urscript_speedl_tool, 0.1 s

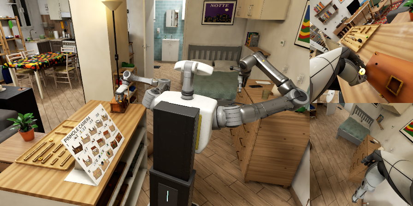R 606 481 1288, 0 100 0, 44 0 90, 104, tips 9 -10 133, 25 112 135, 7 113 135, -11 113 131. L -295 692 1515, 1 100 0, 54 -1 84, 18, tips 16 -33 134, 26 -67 136, 6 -67 135, -11 -44 70. Base. Camera 808, 0 42 91, 100 0 0

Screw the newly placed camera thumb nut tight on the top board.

speedl(in_tool([-0.008, 0.001, 0.002, 0.00, 0.00, 0.00]), a=5) # right
rq_move(0) # right
set_thumb([0.000, 0.000, 0.000]) # right
set_index([0.000, 0.000, 0.000]) # right
set_middle([0.000, 0.000, 0.000]) # right
set_ring([0.000, 0.000, 0.000]) # right
speedl(in_tool([-0.005, 0.001, -0.008, -0.03, -0.04, 0.83]), a=5) # left
rq_move(251) # left
set_thumb([0.002, 0.010, -0.004]) # left
set_index([0.000, 0.000, 0.000]) # left
set_middle([0.000, 0.000, 0.000]) # left
set_ring([0.000, -0.001, -0.013]) # left
set_base([0.000, 0.000, 0.00])
